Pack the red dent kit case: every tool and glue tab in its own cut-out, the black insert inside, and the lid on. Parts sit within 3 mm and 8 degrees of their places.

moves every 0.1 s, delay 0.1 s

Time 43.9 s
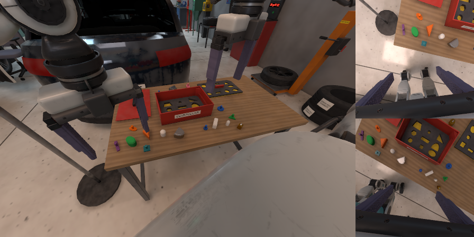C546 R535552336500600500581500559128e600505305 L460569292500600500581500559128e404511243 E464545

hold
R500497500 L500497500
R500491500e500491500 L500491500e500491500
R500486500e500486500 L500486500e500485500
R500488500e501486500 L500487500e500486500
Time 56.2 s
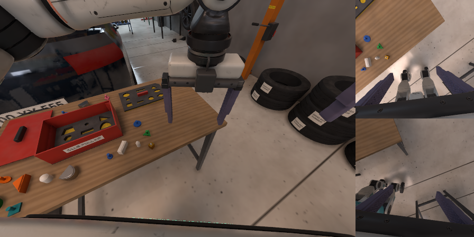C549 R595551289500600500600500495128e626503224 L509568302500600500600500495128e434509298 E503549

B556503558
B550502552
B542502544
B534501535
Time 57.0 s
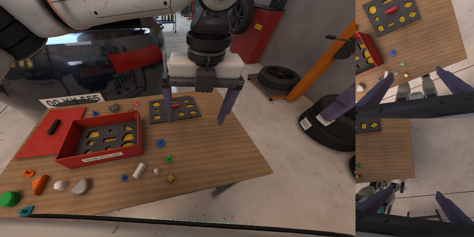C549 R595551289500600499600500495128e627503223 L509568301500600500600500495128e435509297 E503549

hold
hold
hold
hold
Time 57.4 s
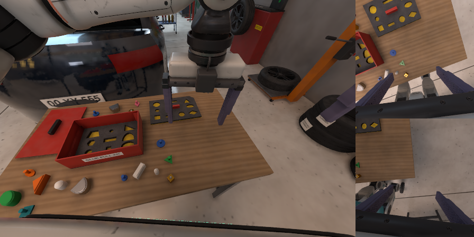C549 R595551288500600500600500495128e627503223 L509568301500600500600500495128e435509298 E503549

hold
E503500
E519500
E542500
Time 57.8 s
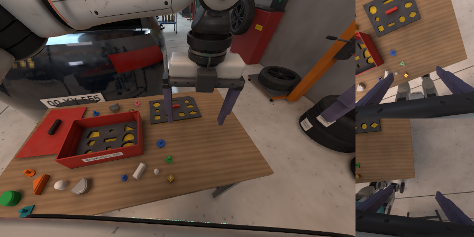C549 R595551288500600500600500495128e627503223 L509568301500600500600500495128e435509298 E503549

E557500
E552500
hold
hold
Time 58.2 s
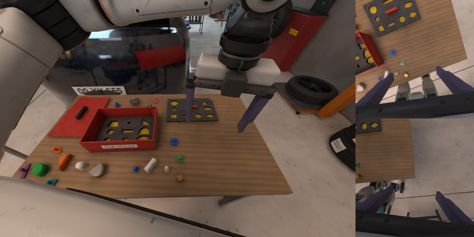C549 R606551265500600500596500473128e623503195 L525568297500600500596500473128e452509310 E515549

hold
hold
hold
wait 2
L499509499500504500460
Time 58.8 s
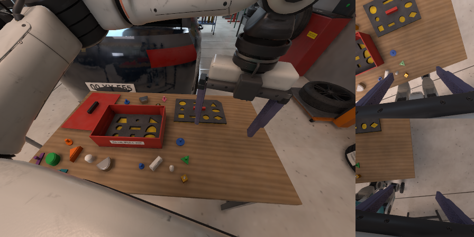C549 R607551262500600500596500470128e622503191 L527568296500600500595500470128e454509311 E517549

L496520497500509500460
L491529494500514500460
L485534490500516500460
L480537486500516500460
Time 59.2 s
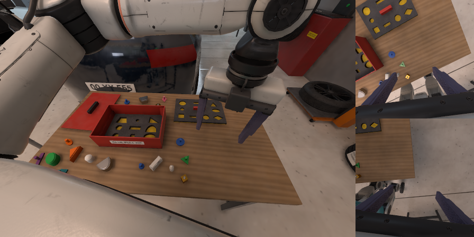C549 R607551262500600500596500470128e622503191 L525575295500600500591500458096e453514313 E517549

L477538483500517500470
L475538482500517500500e483517506
L475537481500516500500
L475537482500516500500
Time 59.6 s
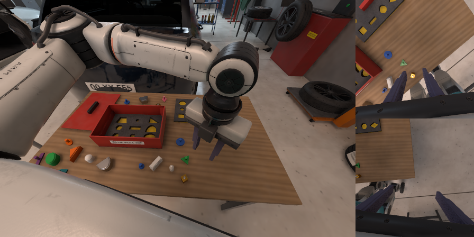C549 R607551262500600500596500470128e622503191 L516592287500600500577500437047e446522316 E517549

L477538483500516501500
L481538485499516501500
L485536489499515500500
L491529494500512500500
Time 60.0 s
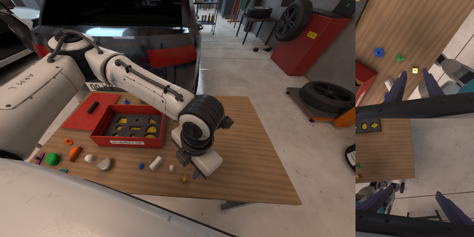C549 R607551262500600500596500470128e622504191 L506609280500600500559500420047e442532317 E517549

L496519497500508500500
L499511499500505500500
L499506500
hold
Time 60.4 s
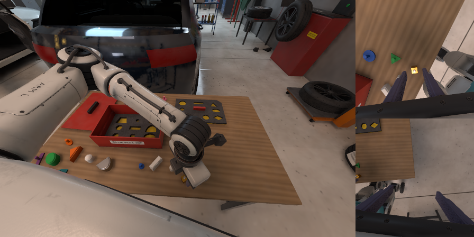C549 R607551262500600500596500470128e622504191 L503619278500600500548500412047e441537318 E517549

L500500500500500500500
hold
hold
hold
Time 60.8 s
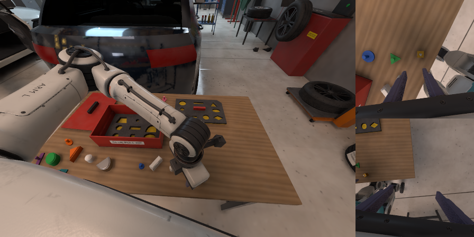C549 R607551262500600500596500470128e622503191 L503619278500600500547500412047e441538318 E517549

L508500500500503500500
L517500500500506500500
L525500500500506500500e524497498
L529500500500506500500
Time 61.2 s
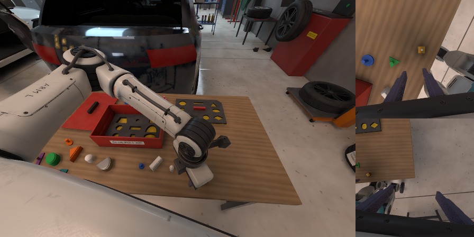C549 R607551262500600500596500470128e622503191 L507619278500600500543500410047e444538317 E517549

L524500499500506500500
L515500499500505500500
L508500500
L504500500500501499500
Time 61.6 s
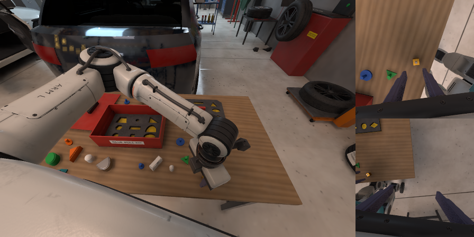C549 R607551262500600500596500470128e622503191 L517619278499600500535500406047e454537316 E517549

L502500500
hold
hold
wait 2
L510503501
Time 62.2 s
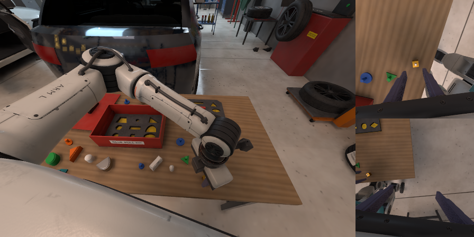C549 R607551262500600500596500470128e622503191 L518619278500600500535500406047e454537316 E517549

L520507502
L515511502
L505513501
L500514500
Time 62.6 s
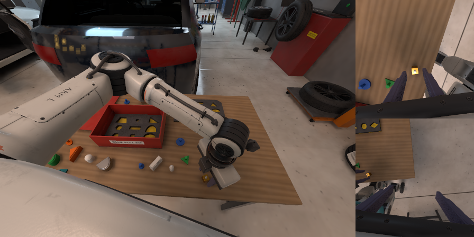C549 R607551262500600500596500470128e622503191 L523622279500600500535500406047e459539315 E517549

L500514500
L500508500
hold
hold
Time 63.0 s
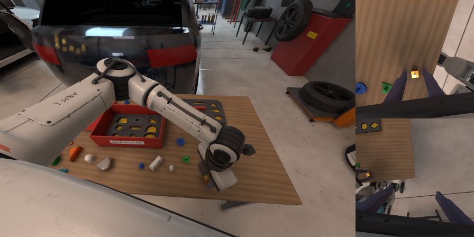C549 R607551262500600500596500470128e622503191 L524627279500600500535500406047e459542314 E517549

L500500500500500500460
L500500500500500500460
L500500500500500500460
hold
hold
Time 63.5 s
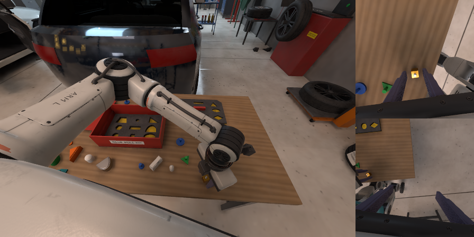C549 R607551262500600500596500470128e622503191 L523627279500600500535500406041e459542314 E517549

L500500500500500500470
hold
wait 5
L493492504500502500500
L485482509500505500500
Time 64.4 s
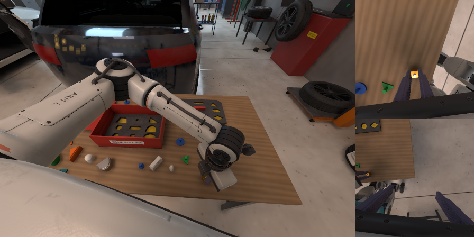C549 R607551262500600500596500470128e622503191 L524627279500600500535500406020e459542314 E517549

L474477515500506500500
Re500499500 L465476520500506500500e459480507
L461477523500506501500e452481505
L459479523500505501500e450484501
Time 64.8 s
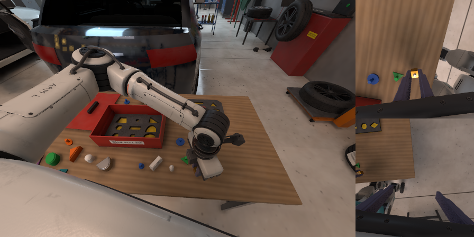C549 R607551262500600500596500470128e622503191 L513618285501600500527500404020e446536317 E517549

L459481523500504501500e450487497
L459481524500504501500e450488493
L458483524500504501500e449490489
L458484525500504501500
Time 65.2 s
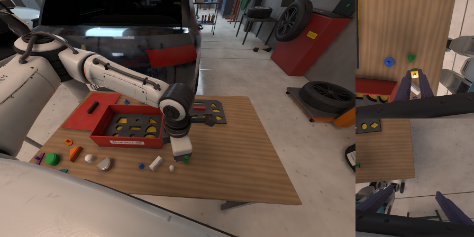C549 R607551262500600500596500470128e622503191 L495609295501600500520500402020e423530316 E517549

L457486525500504501500
L457487524500504501500
L457489525501504500500
L456492526501504500500
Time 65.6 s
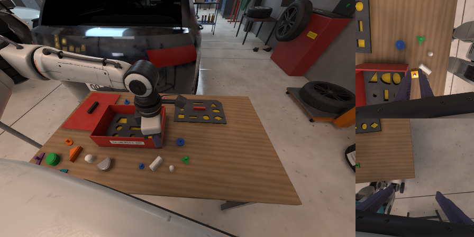C549 R607551262500600500596500470128e622504191 L476603306501600500514500401020e401528308 E517549

L456496525500505501500
L456500525500505501500e470501474
L458508525500505501500
L461516523501506501500
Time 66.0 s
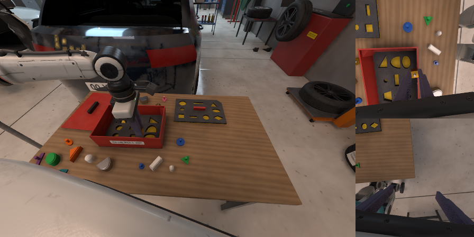C549 R607551262500600500596500470128e622503191 L456601317501600500507500400020e384529296 E517549

L468529518501506501500
L478537513500505500500
L489532507500504500500
L496523502
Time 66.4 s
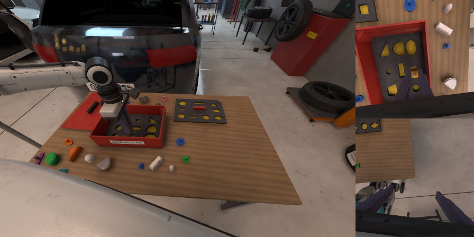C549 R607550262500600500596500470128e622503191 L443612326501600499498499400020e378534289 E517549

L500514500
L501507500
hold
L500500500
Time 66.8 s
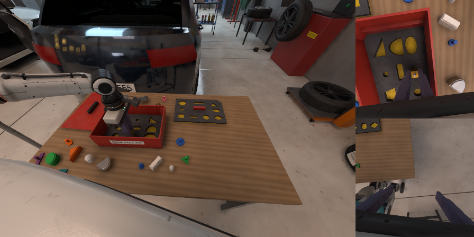C549 R607551262500600500596500470128e622503191 L442620326500600500496500400020e378536290 E517549

hold
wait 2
L500502500500501500500
L500504500
L500506500
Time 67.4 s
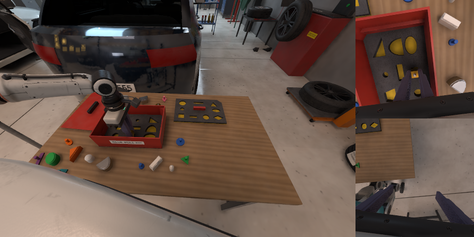C549 R607551262500600500596500470128e622503191 L442620326500600500496500400020e378536290 E517549

L500506500
L500506500
L500505500
hold
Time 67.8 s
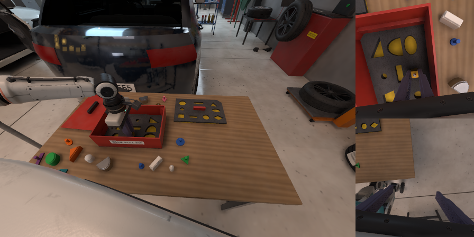C549 R607551262500600500596500470128e622503191 L442623326500600500496500400020e378537290 E517549

hold
hold
L500503500
L500507500500500500514
L500506500500500500506
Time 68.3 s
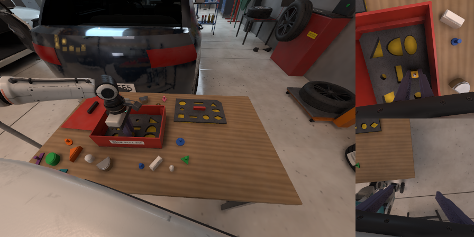C549 R607551262500600500596500470128e622503191 L442625326500600500496500400020e378537290 E517549

hold
hold
hold
hold
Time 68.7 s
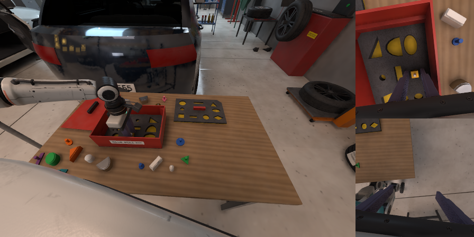C549 R607551262500600500596500470128e622503191 L442626326500600500496500400034e379538290 E517549

hold
hold
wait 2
L500487500
L500473500
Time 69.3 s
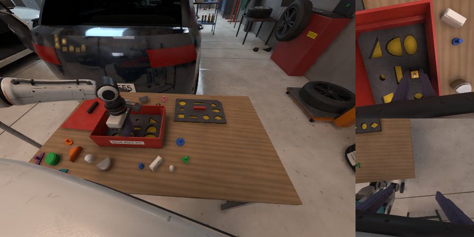C549 R607551262500600500596500470128e622503191 L441625326500600500496500400026e378537290 E517549

L498462498500499500500
L494457496e492488489
L483462488500498500500
L471472480500498500528
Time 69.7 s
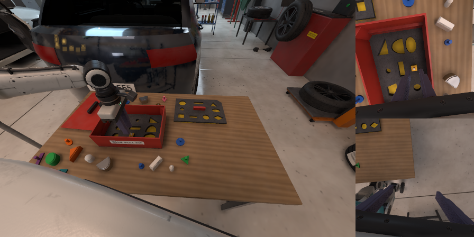C549 R607551262500600500596500470128e622503191 L440610326500600500496500400026e376534287 E517549

L464483475499498500500
L461492473499498501500
L460500472499498501500
L460504472500498500500
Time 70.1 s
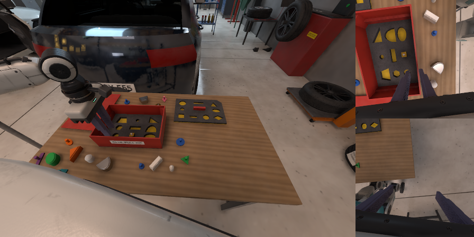C549 R607551262500600500596500470128e622503191 L426602315500600501500501400037e366536269 E517549

L461510473499498500500
L463517474499498501500e494511451
L468525478499498501500e497511456
L475530483500498501500
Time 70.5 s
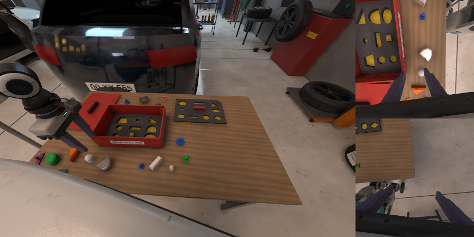C549 R607551262500600500596500470128e622503191 L409606304501600500503500400054e360540246 E517549

L486527491500498501500
L495521497
L499513500
L500506500
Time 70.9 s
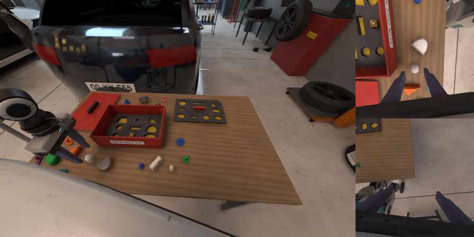C549 R607551262500600500596500470128e622503191 L402617299500600500505500400054e360541237 E517549

L500502500
hold
hold
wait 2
L501509500
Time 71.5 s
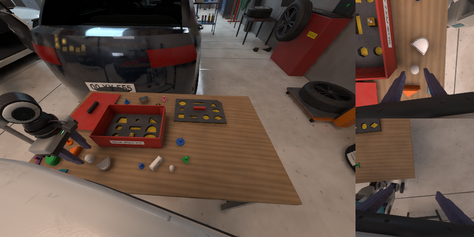C549 R607551262500600500596500470128e622503191 L402619299500600500505500400054e360541237 E517549

L502518500
L501519499
L500515499e500503501
L500509500e500504500
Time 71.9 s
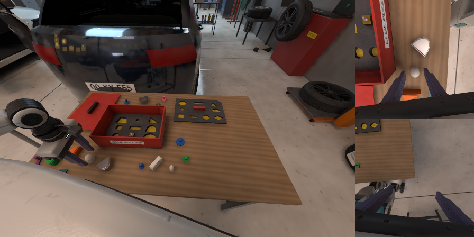C549 R607551262500600500596500470128e622503191 L402625299500600500505500400054e360540239 E517549

hold
hold
L500499500500499500460
L500500500500499500460
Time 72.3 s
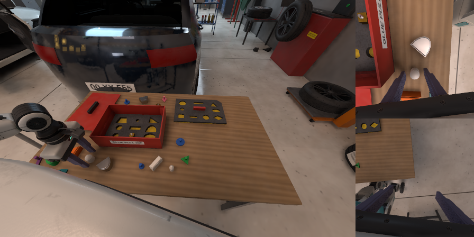C549 R607551262500600500596500470128e622503191 L402628299500600500505500400054e360541239 E517549

L500500500500500500460
L500500500500500500460
L500500500500500500469
hold
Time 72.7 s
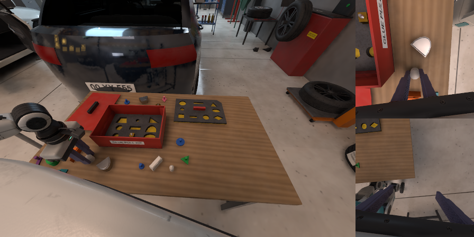C549 R607551262500600500596500470128e622503191 L402627299500600500506500400027e360541239 E517549

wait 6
L500487500
L500472501500501500500
L503461505
L507457511500502500500
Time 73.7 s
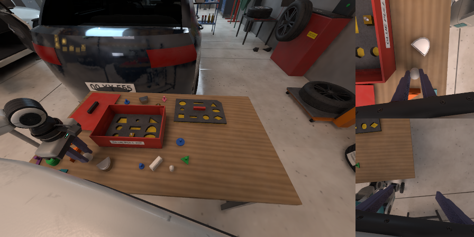C549 R607551262500600500596500470128e622503191 L402619299500600500505500400026e360541238 E517549

L513459519499502500500
L518464527499502500500
L522474534500503500500
L525487538500503500500
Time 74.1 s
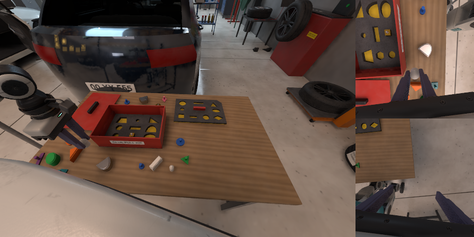C549 R607551262500600500596500470128e622503191 L407604307500600500503500400026e360540248 E517549

L525504538500502500500
L523520535501502500500
L517533525501503500500
L510539516
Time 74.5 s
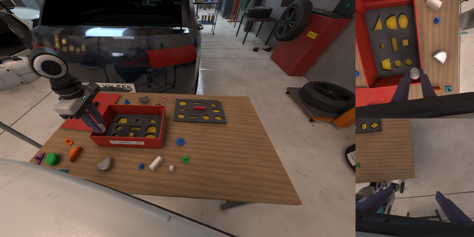C549 R607551262500600500596500470128e622503191 L418604323499600499499499400026e366536269 E517549

L504534508
L501525502
L499515499501501500500
L499507500
